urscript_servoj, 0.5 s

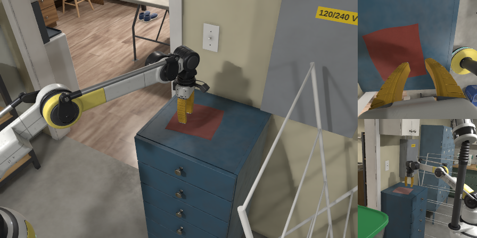R joints -22 68 91 0 90 59, 766 293 185, 0 0 -100, -60 -80 0, 44. Torso joints 114. Camera 496 -631 982, 19 74 -64, 97 -26 -1
servoj([-0.3776, 1.1812, 1.5814, 0.0017, 1.5685, 1.0272])
rq_move(154)
set_torso([0.114])

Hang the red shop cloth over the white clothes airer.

servoj([-0.3669, 1.3157, 1.6323, 0.0017, 1.5688, 1.0235])
rq_move(155)
